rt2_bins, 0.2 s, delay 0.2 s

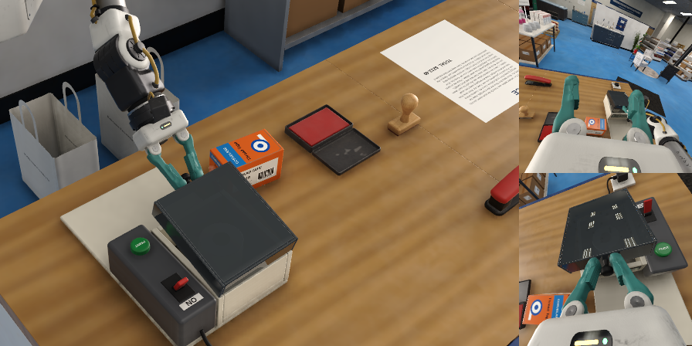R 411 -300 140, 57 -57 -59, -71 -70 -1, 13. L 463 1 413, 55 -83 -7, -83 -56 5, 72. Camera 516 -1106 951, 0 71 -70, 99 7 7

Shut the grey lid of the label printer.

0 130 127 128 127 129 127 228 129 128 128 128 128 128 0
